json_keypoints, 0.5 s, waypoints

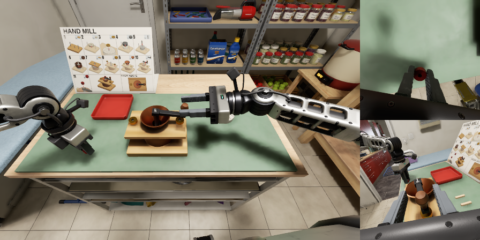R 417 -66 185, 23 96 -17, 97 -23 -1, 50. L 393 267 53, 0 0 -100, -57 -82 0, 23. Base. Head -8 49. Camera 117 -11 473, 65 -9 -76, -14 -99 0
{"right": {"points": [389.6, -181.2, 205.6, 383.2, -58.0, 185.6, 451.2, -74.4, 185.1]}, "left": {"points": [393.2, 267.6, 173.0, 381.1, 249.9, 53.0, 405.4, 284.8, 52.9]}, "base": [0.0, 0.0, 0.000], "head": [-0.139, 0.857]}

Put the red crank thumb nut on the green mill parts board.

{"right": {"points": [400.7, -137.3, 267.9, 389.4, -29.9, 206.7, 451.9, -43.1, 205.1]}, "left": {"points": [392.4, 272.6, 146.7, 382.5, 259.4, 26.8, 402.4, 285.4, 26.7]}}
